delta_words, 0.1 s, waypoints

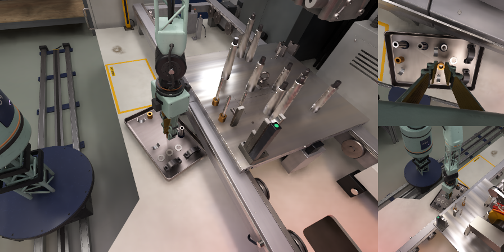R -20 653 472, 0 100 0, 56 0 -83, 25. Base. Camera 727, 7 79 61, 100 -9 0

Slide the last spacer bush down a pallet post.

R up 46 tipaway 0 close 6 B500500500
